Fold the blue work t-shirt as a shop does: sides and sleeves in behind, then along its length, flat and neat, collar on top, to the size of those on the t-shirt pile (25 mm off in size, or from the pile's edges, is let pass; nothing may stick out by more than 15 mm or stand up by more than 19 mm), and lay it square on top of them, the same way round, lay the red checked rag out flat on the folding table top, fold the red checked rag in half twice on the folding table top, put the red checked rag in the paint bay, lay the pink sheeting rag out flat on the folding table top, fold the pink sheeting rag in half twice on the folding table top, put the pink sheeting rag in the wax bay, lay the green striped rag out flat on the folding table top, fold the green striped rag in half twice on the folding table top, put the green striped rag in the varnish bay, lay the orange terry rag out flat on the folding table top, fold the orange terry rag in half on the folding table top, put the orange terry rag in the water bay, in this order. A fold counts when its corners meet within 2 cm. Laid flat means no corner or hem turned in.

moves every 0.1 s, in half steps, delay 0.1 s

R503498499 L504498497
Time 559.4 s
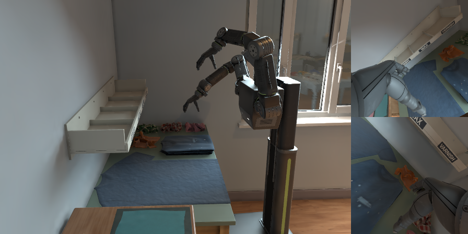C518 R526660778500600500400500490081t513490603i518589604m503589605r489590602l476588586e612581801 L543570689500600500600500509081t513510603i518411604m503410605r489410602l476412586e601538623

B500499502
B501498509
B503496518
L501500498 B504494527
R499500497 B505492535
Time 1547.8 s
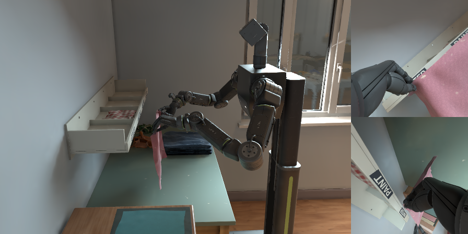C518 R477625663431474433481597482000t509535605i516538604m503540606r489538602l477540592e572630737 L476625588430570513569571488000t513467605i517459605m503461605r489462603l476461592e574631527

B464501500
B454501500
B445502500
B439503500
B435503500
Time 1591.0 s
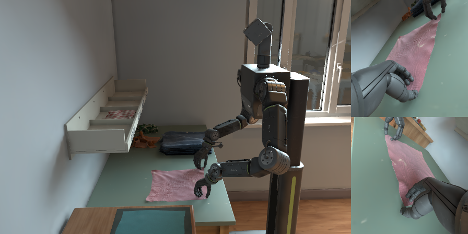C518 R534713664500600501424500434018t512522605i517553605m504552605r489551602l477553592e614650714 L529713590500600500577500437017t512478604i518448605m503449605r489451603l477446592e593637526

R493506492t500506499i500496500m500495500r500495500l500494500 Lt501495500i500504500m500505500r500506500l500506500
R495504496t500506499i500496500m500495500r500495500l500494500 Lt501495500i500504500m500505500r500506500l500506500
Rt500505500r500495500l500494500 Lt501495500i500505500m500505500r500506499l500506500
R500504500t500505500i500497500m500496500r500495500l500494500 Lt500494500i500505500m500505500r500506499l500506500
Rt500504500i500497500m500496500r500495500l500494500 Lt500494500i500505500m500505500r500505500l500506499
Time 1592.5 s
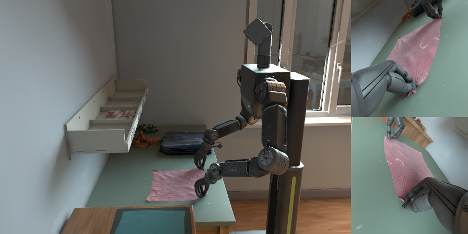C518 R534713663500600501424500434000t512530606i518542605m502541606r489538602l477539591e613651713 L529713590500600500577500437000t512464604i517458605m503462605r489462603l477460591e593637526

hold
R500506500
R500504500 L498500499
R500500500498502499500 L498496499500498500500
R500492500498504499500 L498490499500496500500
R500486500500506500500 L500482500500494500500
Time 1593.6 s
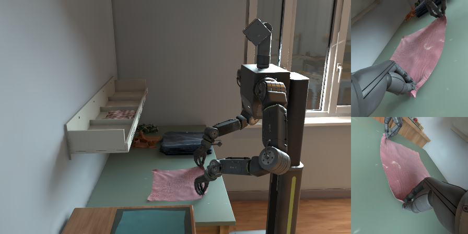C518 R533708663501600500421501438000t513530606i518541605m502541606r489538602l477539591e615651712 L528707590500600500581500441000t512464604i517458605m504463605r489462603l477460591e594636524

R500488500500504500500 L502488501500496500500
hold
R502496501
hold
hold
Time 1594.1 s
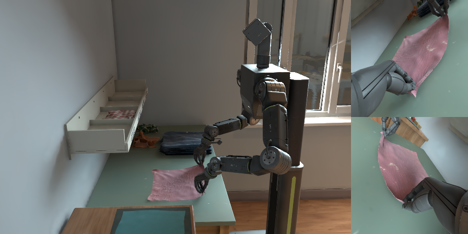C518 R533706663501600500420501440000t513530606i518541605m502541606r489538602l477539591e615651712 L528706590500600500582500442000t512464604i517458605m504463605r489462603l477460591e595636524

hold
R498494499499502502500 L497494501500498500500
R496486500500506500500 L496490500500496500500
R488476501500510500500 L488480497500490500500
R482468500500514500500 L484472497498486499500
R475460502500518500500 L475462497498482499500
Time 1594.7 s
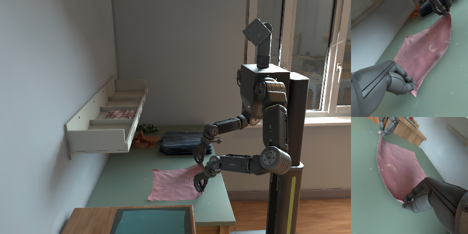C518 R531703663501600500417501444000t513530606i518541605m502541606r489538602l477539591e615652710 L526703589501600500585499447000t512464604i517458605m504463605r489462603l477460591e595636524

R469454501500522500500 L468456498500478500500
R460454501500524500500 L461454497500476500500
R456456499500524500500 L455454497500476500500
R452458500500524500500 L451456497500476500500
R450460499500522500500 L447460500498478499500
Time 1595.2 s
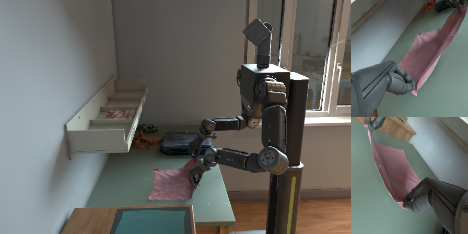C518 R523694663501600500409501458000t513533605i518541605m502539605r489538602l477539591e611655703 L518695589501600500592499460000t512464604i517458605m504463605r489462603l477460591e592637526

R445466499500522500500 L445464499498478499500
R442472497500522500500e445512472 L443470500498478499500
R440478496500522500500e436508486 L441476499500478500500
R438482495500522500500e432502499 L439480498500478500500
R439486498500522500500e430498503 L436484499500478500500
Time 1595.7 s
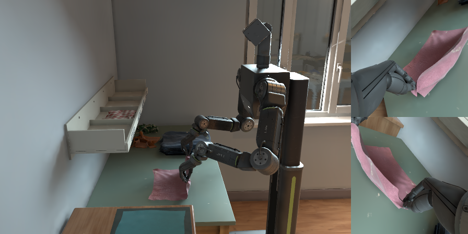C518 R509689662502600499403502474000t513533605i518541605m502539605r489538602l477539591e600657698 L505689588502600500597498477000t512464604i517458605m504463605r489462603l477460591e585640532

R439488498500522500500e435496496 L438488500500478500500
R440494501500522500500e437496493 L438494500500478500500
R441498499500522500500e437494493 L439500498500478500500
R441502499500520500500e439492489 L439504498497478501500
R441506499500520500500e441490490 L439510498497478501500
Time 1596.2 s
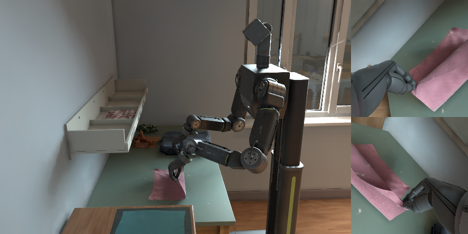C518 R498688662502600499401502488000t513533605i518542605m502539605r489538602l477539591e587656697 L493688587503600500600497491000t512464604i517458605m504463605r489462602l477460591e576642540

R441512499500522500500e440488492 L439512498497478501500
R441516499500522500500e438484495 L439516498500478500500
R444522498500522500500e437482497 L441520499500478500500
R444524498500522500500e440480496 L443526500500478500500
R448530498500522500500e442480493 L445532499499478502500
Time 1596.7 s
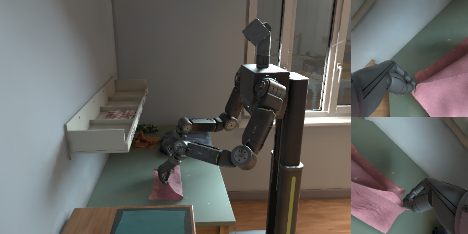C518 R486692661503600499400503503000t513533605i518542605m502539605r489538602l477539591e574653696 L480692587504600500600496507000t512464604i517458605m504463605r489462602l477460591e568643549

R453534498500524500500e445478490 L450536499499478502500
R456540499500524500500e449480485 L453540498499476502500
R460544501499524502500t501517494e456482477 L458544496498476499500
R466542502499522502500 L466544497498478499500
R475538502500520500500 L474540499499480502500
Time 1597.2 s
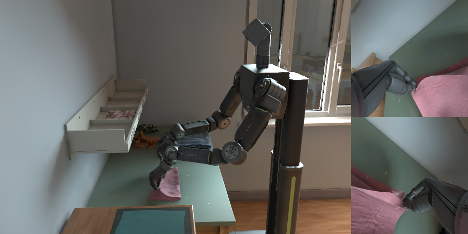C518 R476701661503600498402504520000t513534605i518542605m502539605r489538602l477539591e564649692 L470701586504600501597496523000t512464604i517458605m504463605r489462602l477460591e560642560

R482530500500516500500 L484532501499486502500
R490522502 L490524502499490502500
R496512500 L496514500
hold
R500500500500502500500
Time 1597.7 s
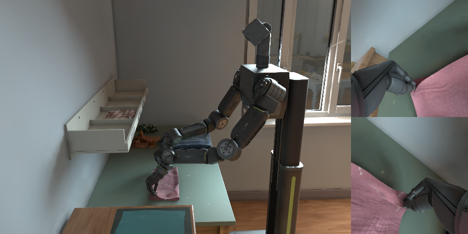C518 R473705661503600498404504527000t513534605i518542606m502539605r489538602l477539591e562648689 L467706586504600501595496530000t512464604i517458605m504463605r489462602l477460591e557641565

hold
hold
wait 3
L503498499500498500500
hold
hold
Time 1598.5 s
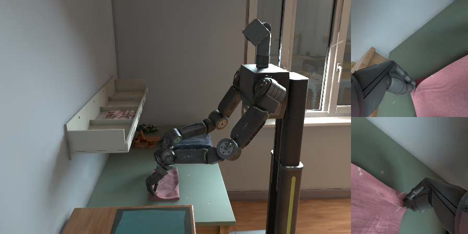C518 R473705661504600498404504527000t513534605i518542606m502539605r489538602l477539591e561648688 L467706586504600501595496530000t512464604i517458605m504463605r489462602l477460591e557641566

hold
R502502501
R500504500 L502502501
R498506499 L500506500
R496508498502502501500 L499510502
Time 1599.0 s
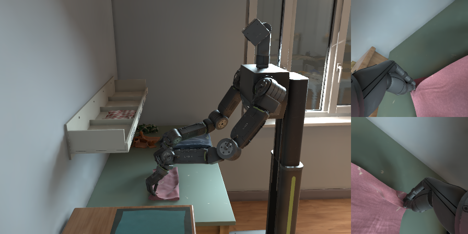C518 R473706661504600498404504528000t513534605i518542606m502539605r489538602l477539591e561647688 L467707586504600501595496531000t512464604i517458605m504463605r489462602l477460591e557641566

R493512497 L497512501500498500500
R491516496 L496514503
R492516498 L499514502
R494514499500502500500 L501512503500498500500
R496510500 L502508501
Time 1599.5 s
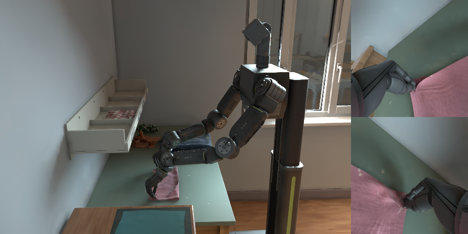C518 R471710660504600499404504529000t513534605i518542606m502539605r489538602l477539591e559646685 L467710586504600501595496532000t512464604i517458605m504463605r489462602l477460591e555641568

R496506498 L502504501
hold
L502500501
hold
hold
hold
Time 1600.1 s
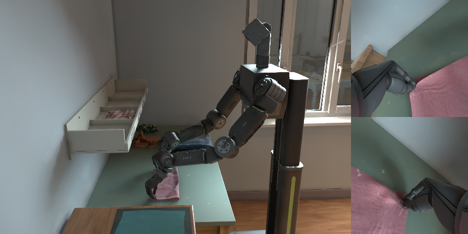C518 R470710660503600499404504529000t513534605i518542606m502539605r489538602l477539591e558646684 L466710586504600501595496532000t512464604i517458605m504463605r489462602l477460591e555641569

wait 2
Rt501514495i499493497m501498498r500502500l500502501 Lt502490496i500505498m500500499r500497500l499498501
Rt501503498i500504501m500506500r499509501l498509501 Lt501505500i501489502m499486502r498485502l497488503
Rt500491499i500511500m500513500r500516500l499517501 L503498499t501522501i501474502m499474501r499472501l499473502
Rt500487499i500515500m501514500r500516500l500518500 Lt502526501i501473501m499469500r500471500l501470499
Rt500486500i499512498m501512499r501512500l501512499 Lt500524500i500479499m501479499r501483499
Rt500492500i500508499m501508500r500506500 Li500488497m501488499r502492498l502490498
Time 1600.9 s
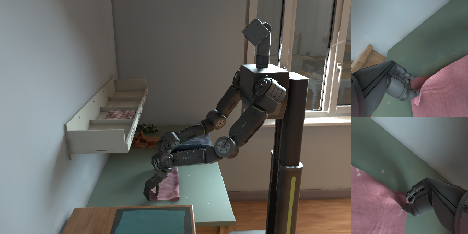C518 R470710660504600499404504529020t512522604i518556605m503554605r489556603l476558592e558646684 L466710586504600501595496532045t513489605i518433607m503431606r489432603l476429592e555641569

Rl501502500 Li500494498r501496499l501496499
Rl501501500 Li500497499
hold
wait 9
R503498499503500508500 L504488506498500510500
R502496496506500516500 L507478514495500520500
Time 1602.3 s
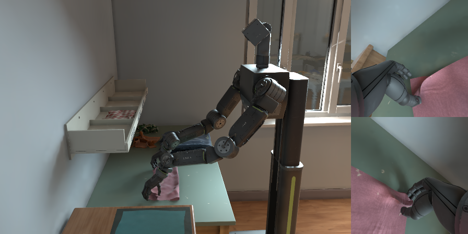C518 R470710660503600499404504529025t513521604i518558605m503558605r489558603l477560592e558646684 L466710586504600501595496532052t512493605i518429605m503428605r489428602l477426592e555641569

R502496496508500521500 L505478531491500529500
R502498496507500523500 L500484542491500533500
R498500499507500523500 L494498546490500535500
R495500502507500523500 L489508539490500535500
R491500505507500519500 L485510517490500531500
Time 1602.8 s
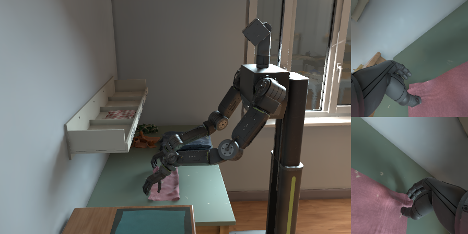C518 R469710660489599504405488529025t513521604i518558605m503558605r489558603l477560592e562648684 L465708593483598495593517532052t512493605i518429605m503428605r489428602l477426592e560645572

R489500508506500516500 L483506499492500523500
R486498511 L481502480496500514500
R483498512 L479500470
R482498516 L478500466
R479498517 L478500463499500502500
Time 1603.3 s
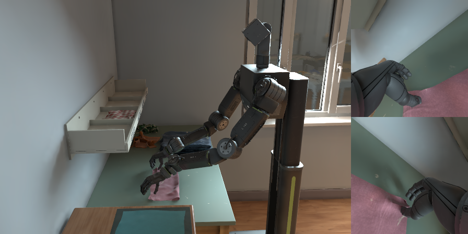C518 R465710662480598506406479528025t513521604i518558605m503558605r489558603l477560592e561647684 L460709590471595491590530531052t512493605i518429605m503428605r489428602l477426592e558643574

R478498518 L477498465
R480498519 L477498465
R479498521 L475496464
R481498522 L478496463
R478496523 L478496463
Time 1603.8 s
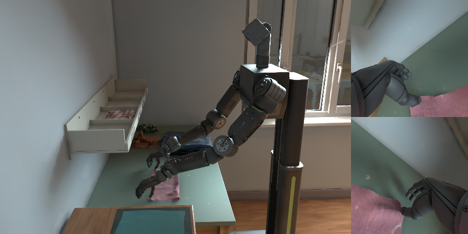C518 R461711665480598506406479528025t513521604i518558605m503558605r489558603l477560592e556645684 L455709583471595491590531531052t512493605i518429605m503428605r489428602l477426592e553640574

R476492524 L479494464
R476482522 L478482467
R478468518 L480468473
R487452514 L484450482
R495444506 L493442492
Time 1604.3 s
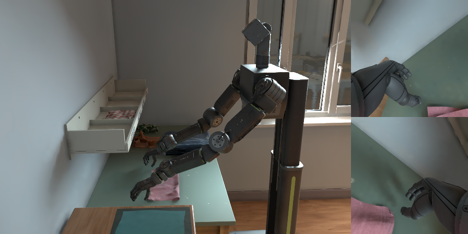C518 R455707670481598507406479529025t513521604i518558605m503558605r489558603l477560592e553642685 L450705576471595490590531531052t512493605i518429605m503428605r489428602l477426592e550636573

R501454503 L499454497
hold
hold
hold
hold
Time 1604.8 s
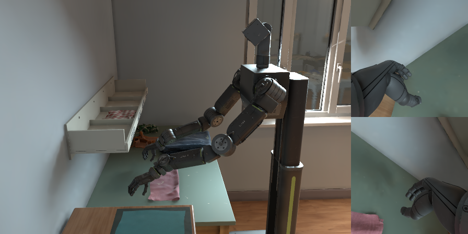C518 R455701670480598506406479529025t513521604i518558605m503558605r489558603l477560592e554643687 L449700576471595490590531531052t512493605i518429605m503428605r489428602l477426592e551637569

L504496502
hold
hold
hold
R504496500500496500500t500494500i500506500m500506500r500506500l500506500 L506498501501504498500t500495500i500505500m500505500r500505500l500506500e498496490
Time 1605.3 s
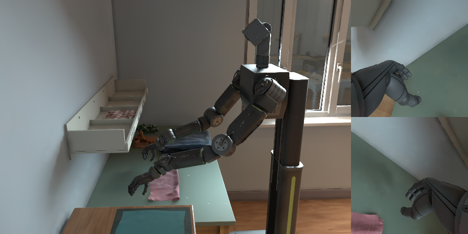C518 R455701670480598506406479528025t513521604i518558605m503558605r489558603l477560592e554643688 L449700576471595490590531531052t512493605i518429605m503428605r489428602l477426592e552638569

R511494501500490500500 L510496502501510498500
R519492502499482497500 L514494502500518496500i500505500m500505500r500505500l500505500
R527490504499476497500e518506546 L520492505500526496500t500496500i500504500m500505500r500504500l500503500
R533488504499468497500 L525490507501534494500t500499500i500501500m500501500
R538486504500462496500 L532490513502540492500t501494499i500503499m500502499
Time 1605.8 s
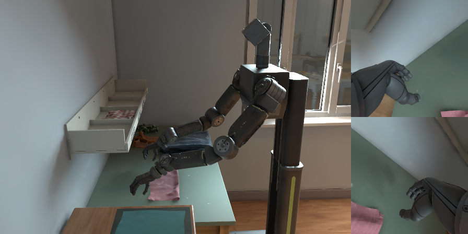C518 R459700671481598504403481517036t513515604i518564605m503563605r489564603l477566592e558644694 L452699577472596494594528518040t512487605i518435605m504435605r489435602l477433592e554638562

R542486504500456496500 L536490512502544492500t500501500i500501500m500501500
R543486502500454496500 L538490513500546491500t500495500i500503500m500502500
R546488501498454495500 L539490511500546491500t500501500i500499500m500499500
R546488501498454495500 L539492511500546491500t500499500i499500500m500501500
R547490502498454495500 L541492512500546491500i500499500m499500500
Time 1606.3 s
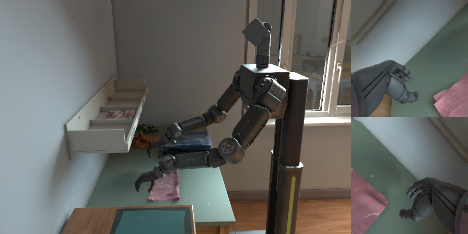C518 R468697671484599498403484483036t513515604i518564605m503564605r489564603l477566592e563643709 L460697581478598502596522485036t513485604i517436605m503436605r489436602l477434592e557635549

R548492500500452496500 L541492512500546491500m500501500
R549494503500452496500 L544494514500546491500
R549494503500452496500 L544496514500546491500
R549496503500454496500 L544498514498546490500
R550496501500454496500 L542500513497546492500
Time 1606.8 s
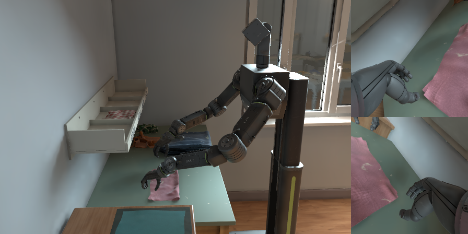C518 R477696671488599495412487454036t513515604i518564605m503564605r489564603l477566592e564636723 L467697584485599507589517457036t513485604i518436605m503437605r489436602l477434592e555626539

R549498499500454496500 L542500513497544492500e470446479
R547498498502454496500 L541500511496542494500e478458485
R546500497503454495500 L543500511494542493500e488476492
R546502497504454495500 L544502510494542493500e500494496
R545504494504454495500 L545504512494544493500e504506500
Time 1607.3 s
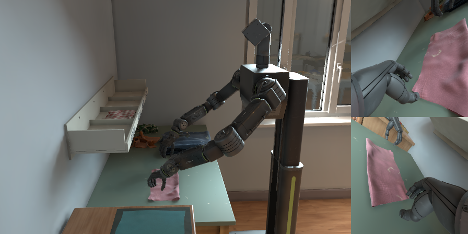C518 R487696671492599493431490428036t513515604i518564605m503564605r489564603l477566592e562629730 L476698586492599506572511432036t513485604i518436605m503437605r489436602l477434592e552619535

R544506492504452495500 L544504514496542494500
R542508491504452495500 L543506516494542495500
R540510490506454496500 L543506516494542495500
R542510491506454496500 L544510514494542495500
R543512489509454495500 L545510512494540495500
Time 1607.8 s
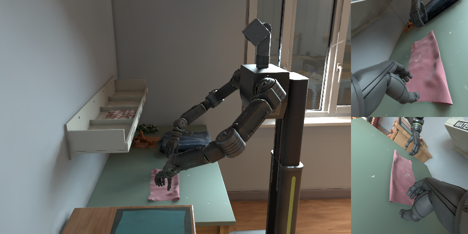C518 R495699670497600496458495409036t513515604i518564605m503564605r489564603l477566592e561627731 L485700589497600504549505413036t513485604i518436605m503437605r489436602l477434592e553621535

R539512492506458496500 L541510511493536497500
R532510493506464496500 L535508510493532497500
R525508494505472498500e488498492 L527506508495524497500
R520506496504480497500e488496492 L522504506496518498500
L514502504
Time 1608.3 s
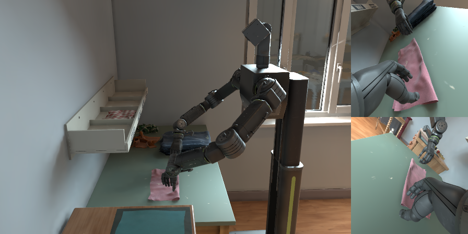C518 R501701668499600500483500401036t513515604i518564605m503564605r489564603l477566592e559627730 L492702592500600500528500404036t513485604i518436605m503437605r489436602l477434592e553622536

hold
R505500498500498500500
R503498499
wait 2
B503501500
B513504500
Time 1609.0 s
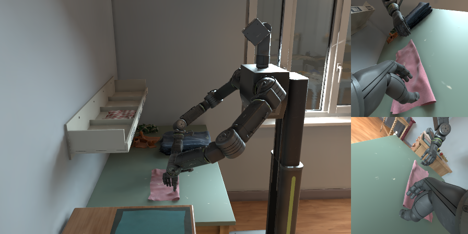C518 R502701668500600500484500401036t513515604i518564605m503564605r489564603l477566592e559627729 L492702592500600500527500404036t513485604i518436605m503437605r489436602l477434592e552622536

B526507500
B536510500
B542512500
B542512500
B537510500
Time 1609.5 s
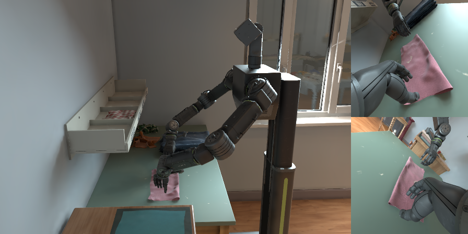C518 R485701663500600500484500401036t513515604i518564605m503564605r489564603l477566592e540627723 L475702587500600500527500404036t513485604i518436605m503437605r489436602l477434592e534622531

B526507500
B513504500
R510496502
hold
hold
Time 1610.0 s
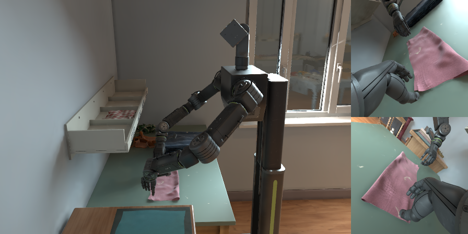C518 R477701660500600500484500401036t513515604i518564605m503564605r489564603l477566592e534627722 L467702584500600500527500404036t513485604i518436605m503437605r489436602l477434592e528622528

hold
hold
hold
hold
hold
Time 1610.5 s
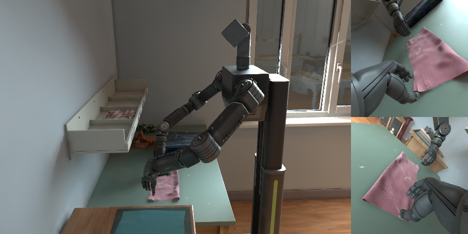C518 R476701660500600500484500401036t513515604i518564605m503564605r489564603l477566592e534627721 L467702584500600500527500404036t513485604i518436605m503437605r489436602l477434592e527622528

hold
hold
hold
L502502501504500502500
L504506502505500503500
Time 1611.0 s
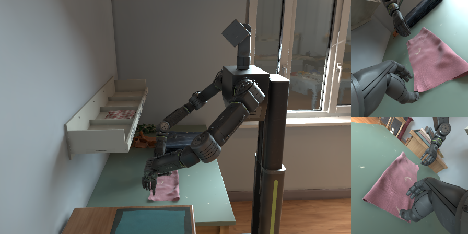C518 R477701660500600500484500401036t513515604i518564605m503564605r489564603l477566592e534627721 L467702584500600500527500404036t513485604i518436605m503437605r489436602l477434592e528622529

L505510504512500503500
L505514509518500504500
L506520511523500507500
L507524514527500508500
L506524511527500508500
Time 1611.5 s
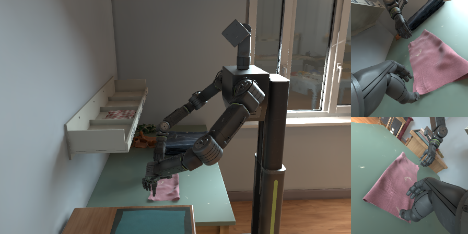C518 R477701660500600500484500401036t513515604i518564605m503564605r489564603l477566592e534627721 L467705586497599513527513405036t513485604i518436605m503437605r489436602l477434592e531628531

L507522510525500507500
L505518509520500505500
L504512506514500504500
hold
L502502501504500502500
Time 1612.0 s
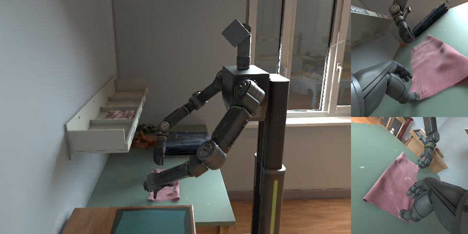C518 R477701660500600500484500401036t513515604i518564605m503564605r489564603l477566592e534627721 L467709588493596526526527407036t513485604i518436605m503437605r489436602l477434592e534634535

hold
hold
hold
L504504500
L505510498
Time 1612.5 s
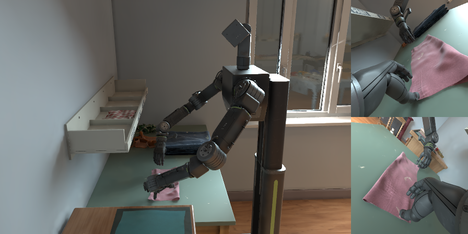C518 R477701660500600500484500401036t513515604i518564605m503564605r489564603l477566592e534627721 L467709588493596526526527407036t513485604i518436605m503437605r489436602l477434592e534634535

L505512498
L503508499
hold
hold
hold
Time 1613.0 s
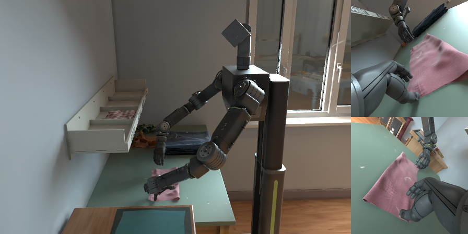C518 R477701660500600500484500401036t513515604i518564605m503564605r489564603l477566592e534627721 L468711588493596526526527407036t513485604i518436605m503437605r489436602l477434592e534635537

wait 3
L503500499
hold
hold
L503500499
hold
L502502501t500501500
hold
L502500501
hold
hold
L500500500
L497500501t500502500
L493500501
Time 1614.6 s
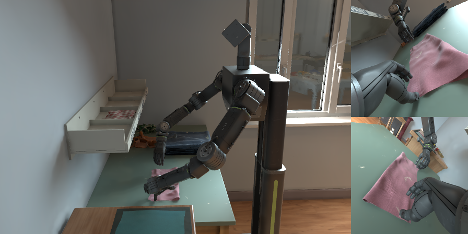C518 R477701660500600500484500401036t513515604i518564605m503564605r489564603l477566592e534627721 L468711588493596526526527407036t513484604i518436605m503437605r489436602l477434592e534635537

L488500501
L486500502
L486498502
L488500501t499501501
L493500501t498501501
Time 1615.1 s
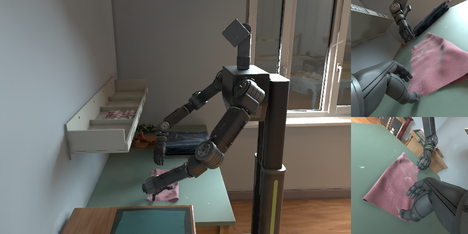C518 R477701660500600500484500401036t513515604i518564605m503564605r489564603l477566592e534627721 L465711588493596526526527407036t513485604i518436605m503437605r489436602l477434592e532635540

hold
L500500500
hold
hold
L501490498t498502500
L502480496
